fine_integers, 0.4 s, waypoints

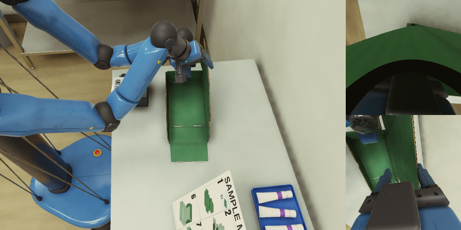R 627 33 1130, 52 17 -84, 85 -5 52, 70. L 602 174 913, 7 0 -100, -6 -100 0, 13. Base. Camera 482 -560 1827, 5 51 -86, 100 -9 0
62677,3273,112977,19752,19628,7411,7012,60248,17359,91275,31364,-981,1082,1280,0,0,0

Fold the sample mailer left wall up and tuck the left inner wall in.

62718,3310,112933,19758,19634,7400,7001,60273,17364,91137,31351,-965,1075,416,1,0,0
